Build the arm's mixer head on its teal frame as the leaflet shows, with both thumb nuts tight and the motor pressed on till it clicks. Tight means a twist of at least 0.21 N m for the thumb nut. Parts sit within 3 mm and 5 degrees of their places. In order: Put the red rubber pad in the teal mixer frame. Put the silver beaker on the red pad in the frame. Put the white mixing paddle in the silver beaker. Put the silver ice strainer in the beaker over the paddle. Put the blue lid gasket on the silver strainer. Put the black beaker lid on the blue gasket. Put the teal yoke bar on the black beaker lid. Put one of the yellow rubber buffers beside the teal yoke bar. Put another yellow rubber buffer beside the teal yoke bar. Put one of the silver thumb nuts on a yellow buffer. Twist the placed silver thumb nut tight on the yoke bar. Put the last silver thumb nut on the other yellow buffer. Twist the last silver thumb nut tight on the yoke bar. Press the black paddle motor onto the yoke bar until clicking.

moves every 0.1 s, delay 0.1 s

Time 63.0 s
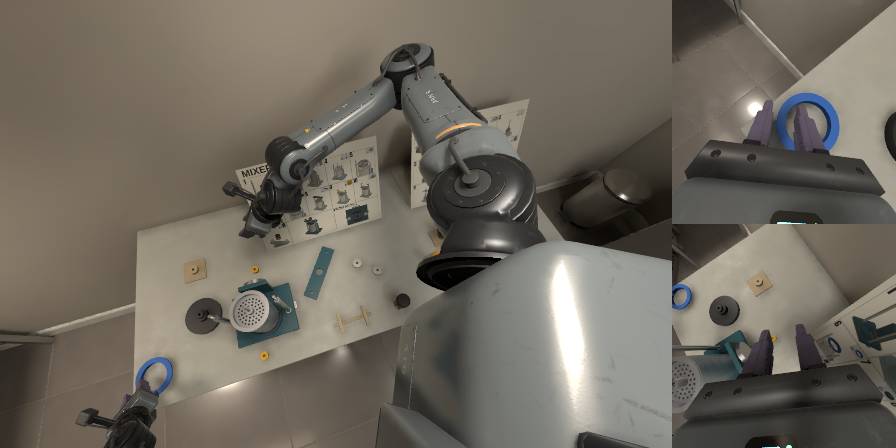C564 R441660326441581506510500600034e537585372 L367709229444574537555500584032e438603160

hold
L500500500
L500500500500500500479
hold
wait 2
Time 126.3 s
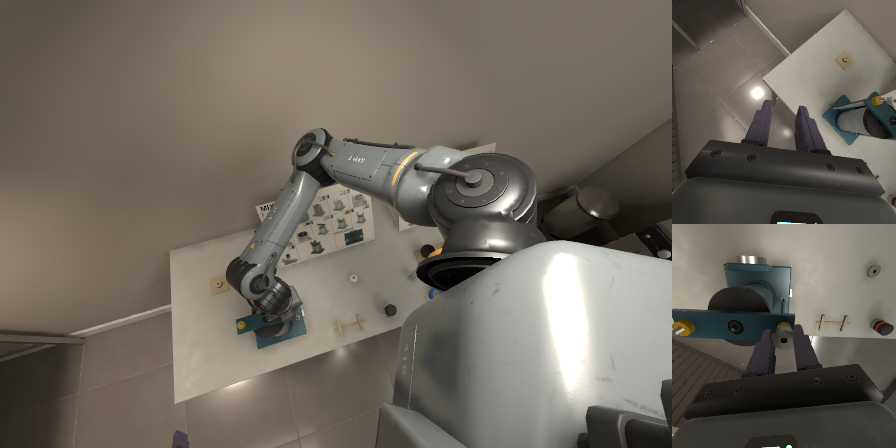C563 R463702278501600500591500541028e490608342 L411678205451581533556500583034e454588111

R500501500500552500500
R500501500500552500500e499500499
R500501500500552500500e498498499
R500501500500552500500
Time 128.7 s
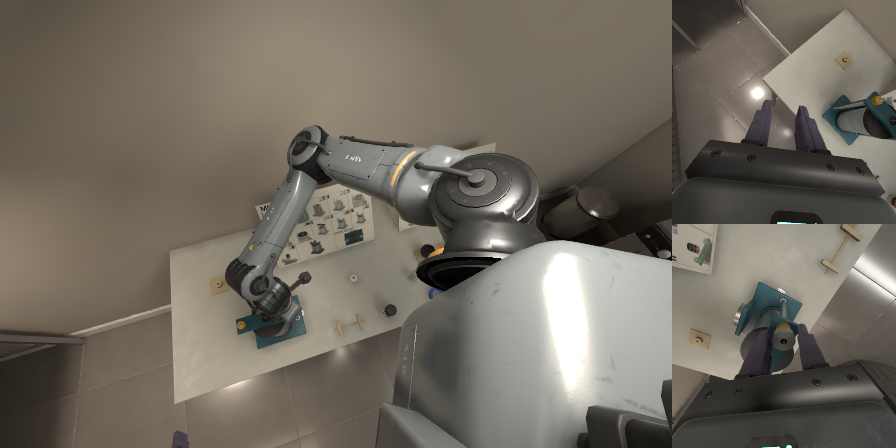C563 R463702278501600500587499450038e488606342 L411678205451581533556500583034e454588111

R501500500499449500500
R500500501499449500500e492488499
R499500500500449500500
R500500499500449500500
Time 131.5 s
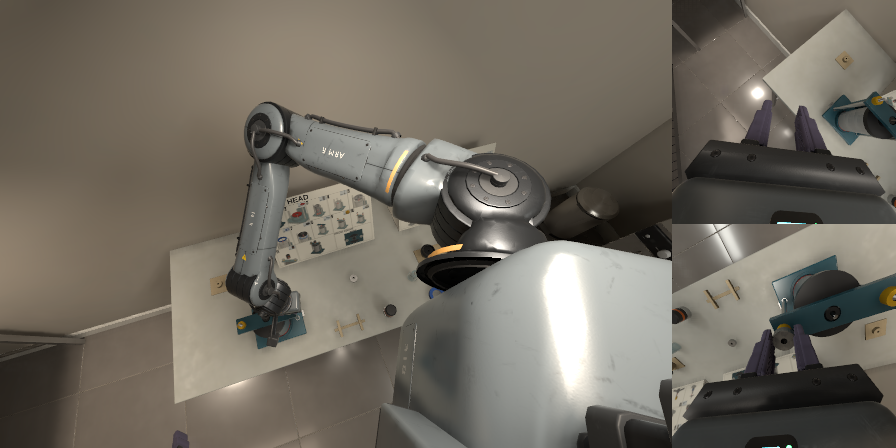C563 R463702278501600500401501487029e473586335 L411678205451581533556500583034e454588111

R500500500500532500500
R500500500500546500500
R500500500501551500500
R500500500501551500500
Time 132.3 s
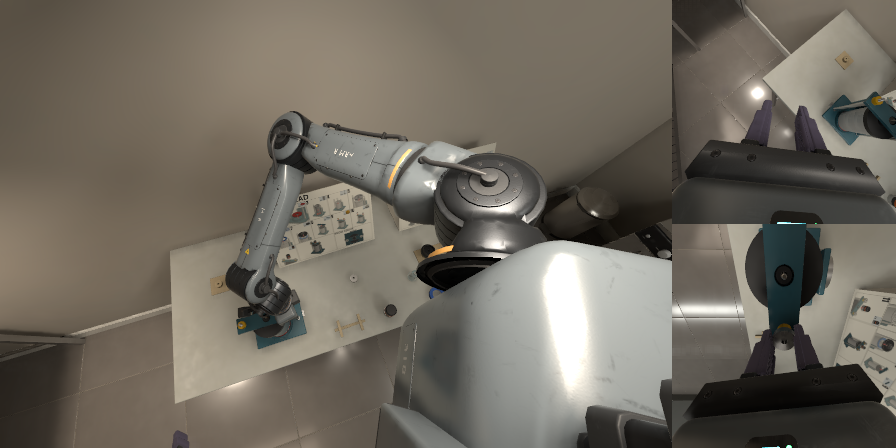C563 R463702278500600500462500593029e480595340 L411678205451581533556500583034e454588111

R501500500501551499500
R501500500501551499500
R501500499501551500500
R501500499501550500500e506510500
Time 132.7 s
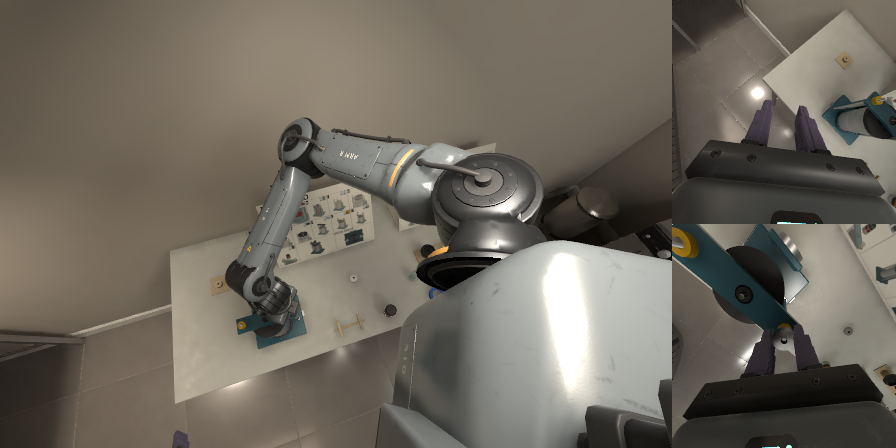C563 R463702278501600500539500592029e484600341 L411678205451581533556500583034e454588112

R501500499500550500500
R501500499500551499500
R501500499500551499500e505509499
R501500499501551499500
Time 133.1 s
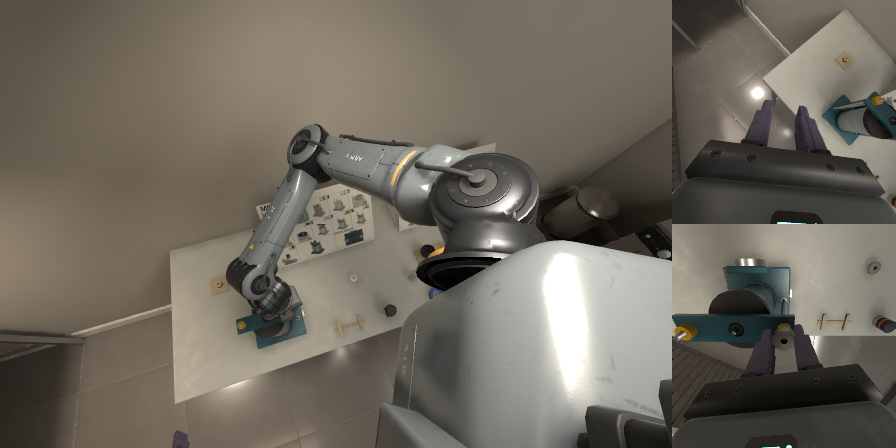C563 R463702279500600500592500538029e488605342 L411678205451581533556500583034e454588111

R501500499501551499500
R500500499500551499500
R500500499500551500500e500501499
R500500499500551500500e498498499
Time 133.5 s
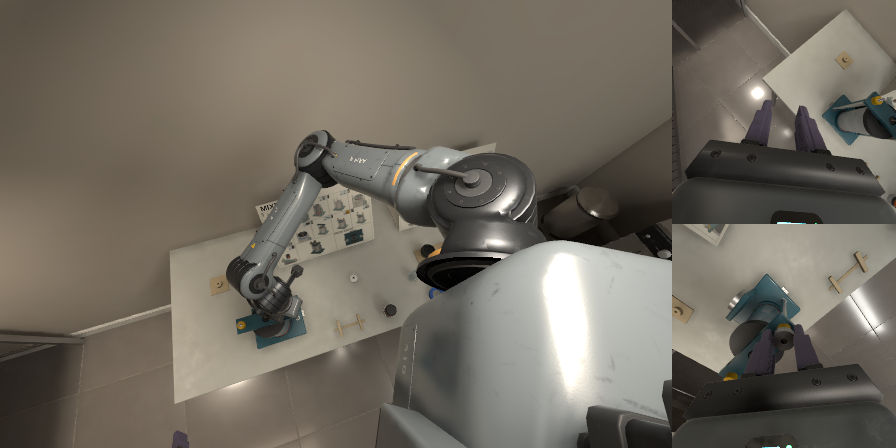C563 R463702279500600500592500462029e491609342 L411678205451581533556500583034e454588111

R500500499500551500500
R500500499500551500500e499499499
R500500499500551500500
R499501499500540499500
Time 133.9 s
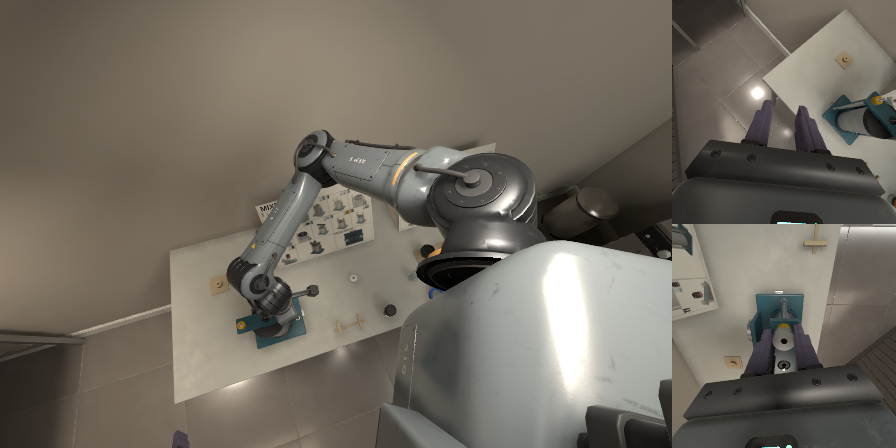C563 R463702278500600500538500408029e491609342 L411678205451581533556500583034e454588111

R499500499500519500500
hold
R499500499500500500500
hold
hold
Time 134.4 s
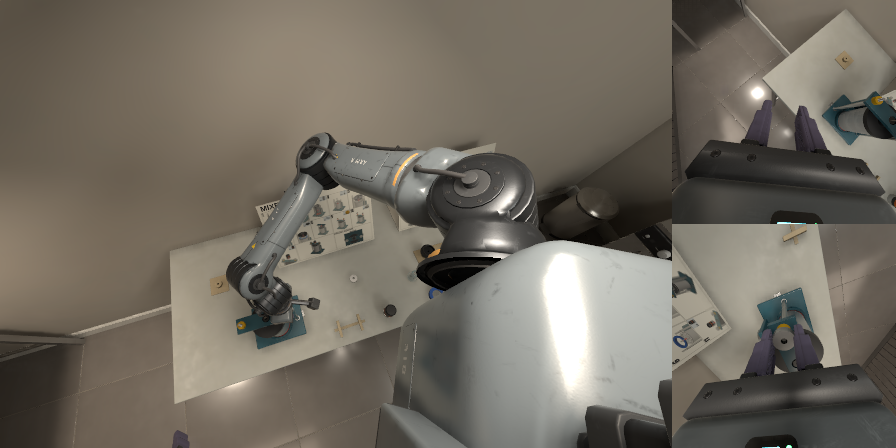C563 R463703278501600500513500401029e491610342 L411678205451581533556500583034e454588111

R499500500500500500510
R499500500500500500509
hold
hold
R501501500500488500500e496495500
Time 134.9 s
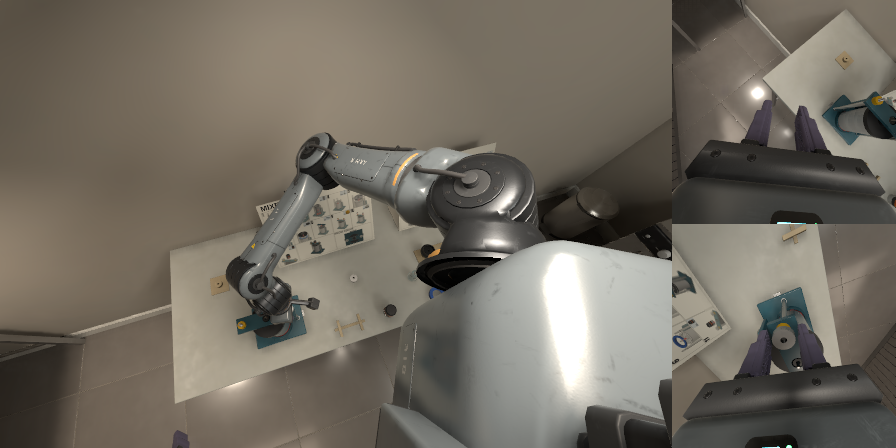C563 R463703278501600500512500401038e491610342 L411678205451581533556500583034e454588112

R501500500500467500500
R499499500500453500500
R500500500499449500500
R500500500499449500500
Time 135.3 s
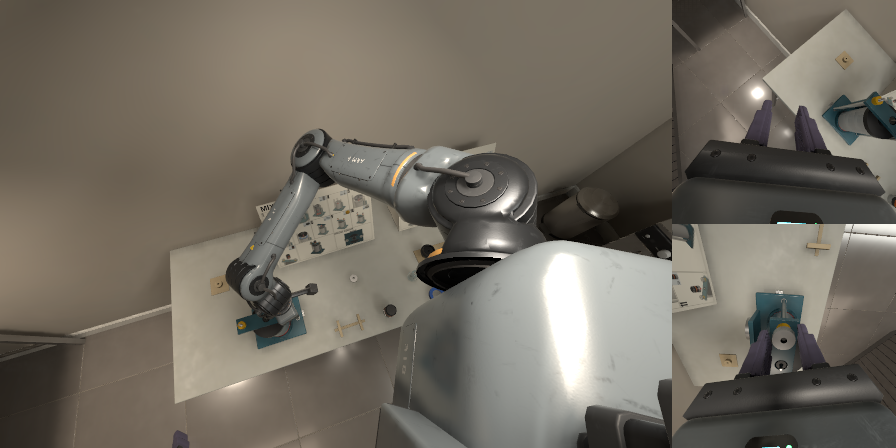C563 R463703278501600500561500421038e489608342 L411678205451581533556500583034e454589112

R501500500500449500500e491489499
R500500499500449500500
R499500500500449500500
R500500501499449500500e492488499
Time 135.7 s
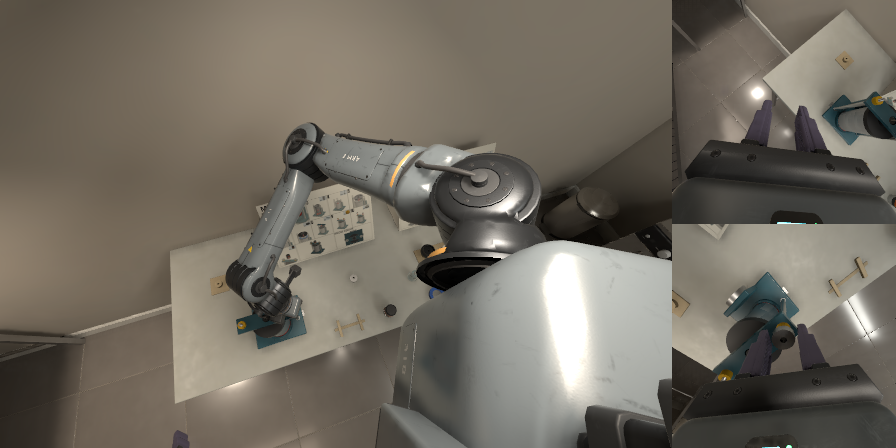C563 R463703278501600500599499487038e486603341 L411678205451581533556500583034e454589112

R500500500499449500500
R500499500500449500500
R500500500500449500500
R500500500499449500500e491488497
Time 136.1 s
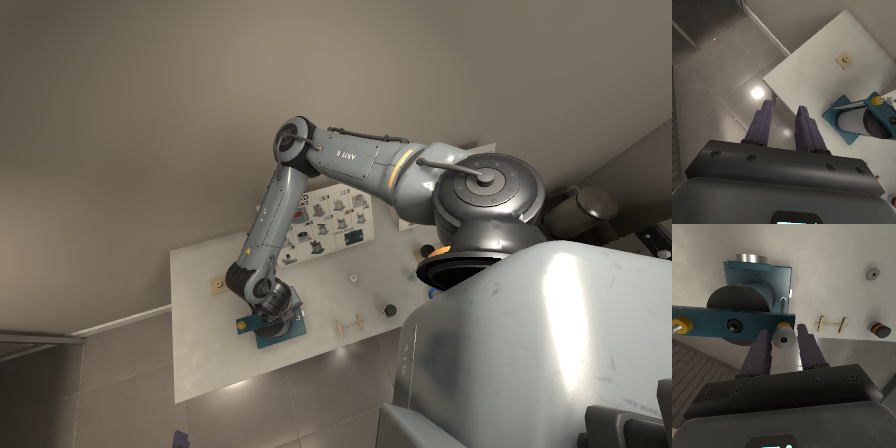C563 R463703278501600500579499561038e482599340 L411678205451581533556500583034e454589112

R500500500499450500500
R500500500500450500500
R500500500500449500500
R500499500499449500500e490485494
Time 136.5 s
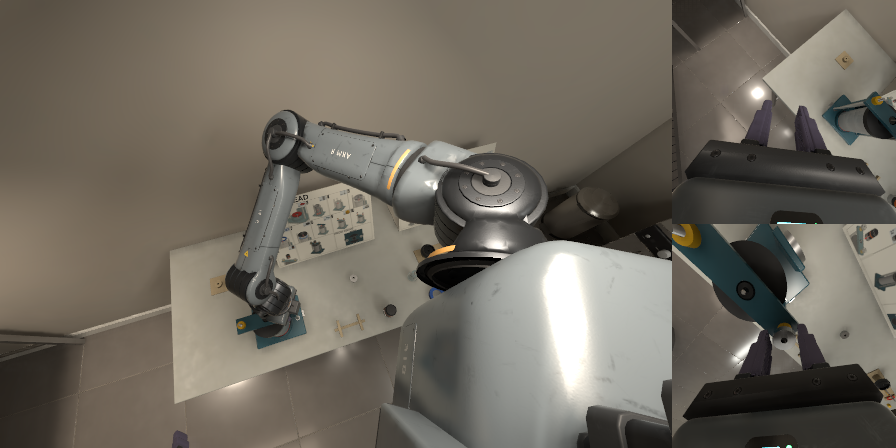C563 R463703278501600500513500599038e478593339 L411678205451581533556500583034e454588111

R500499500499449500500
R499500500499449500500
R500500500500449500500
R500500500500449500500e497496498
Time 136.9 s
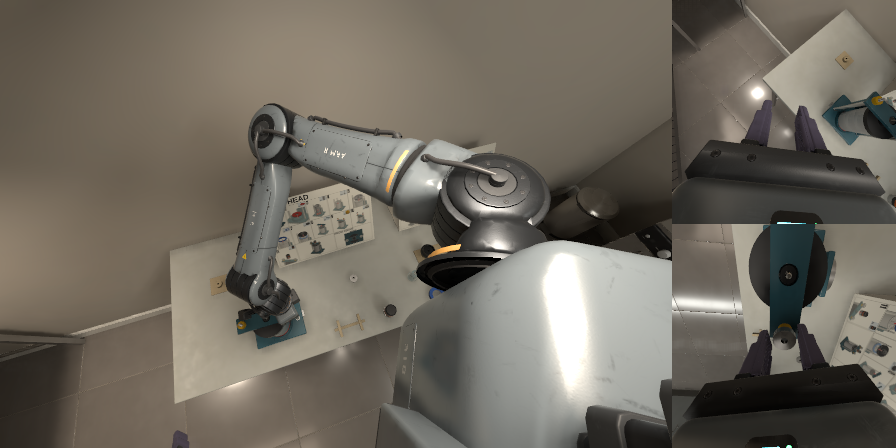C563 R463703278501600500439501579038e474587336 L411678205451581533556500583034e454588111

R500500500499449500500e501500501
R501500500499449500500e501500501
R500500500500449500500e500500500
R500500500500461500500e502503502
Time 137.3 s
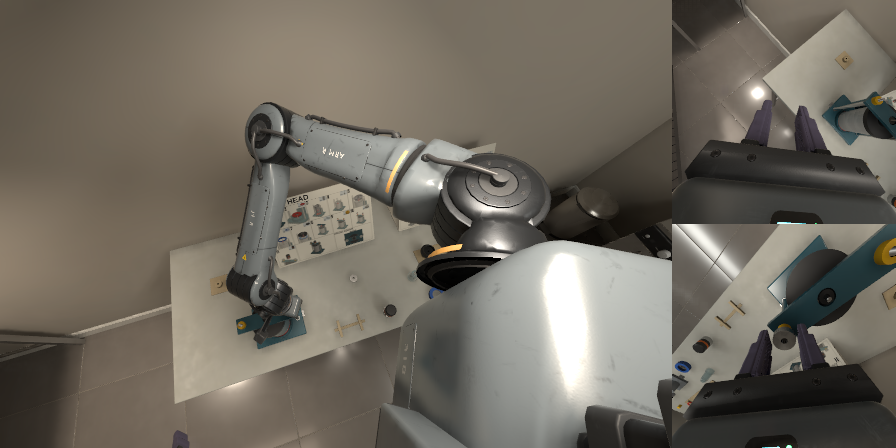C563 R463703278501600500401501513038e473586335 L411678205451581533556500583034e454588112

R500500500500482500500
R500500501500496500500
hold
R500500500500500500462
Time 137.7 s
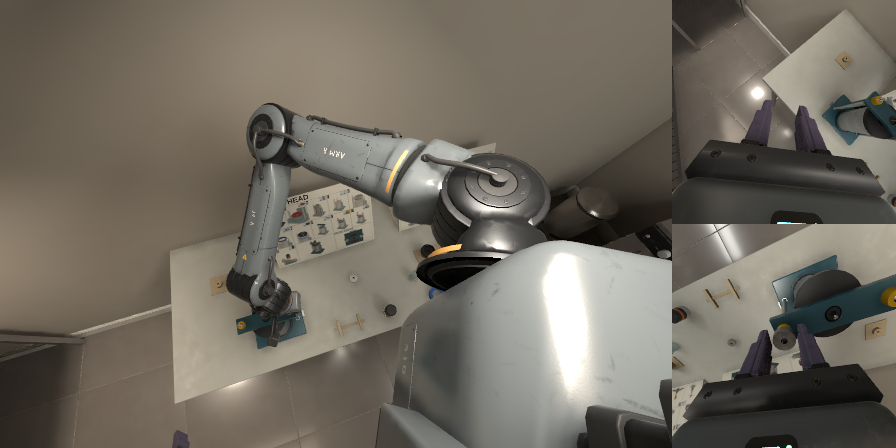C563 R463703278501600500401501487038e474587336 L411678205451581533556500583034e454588112

hold
hold
hold
hold
hold
